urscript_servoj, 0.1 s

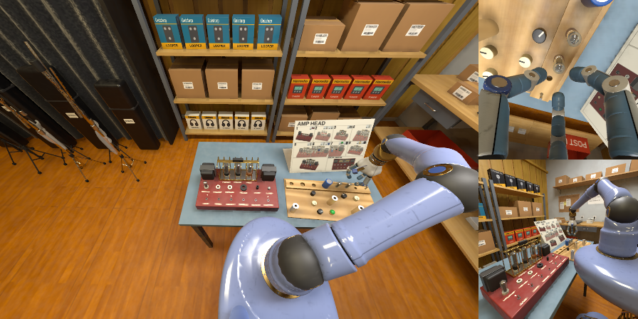R joints 73 56 40 78 -38 60 -16, 423 -423 112, 0 0 -100, 99 -17 0, 33, tips 0 -25 147, 22 12 147, -21 12 147. Torso joints 595. Base. Head 0 52. Camera 15 151 792, 61 0 -79, 0 -100 0
servoj([1.2729, 0.9716, 0.7011, 1.3692, -0.6685, 1.0392, -0.2811])
rq_move(196)
set_thumb([0.000, -0.025, 0.147])
set_index([0.022, 0.012, 0.147])
set_middle([-0.021, 0.012, 0.147])
set_torso([0.595])
set_base([0.000, 0.000, 0.0000])
set_head([0.0011, 0.9093])

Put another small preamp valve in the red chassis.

servoj([1.2652, 0.9884, 0.6913, 1.3652, -0.6747, 1.0248, -0.2779])
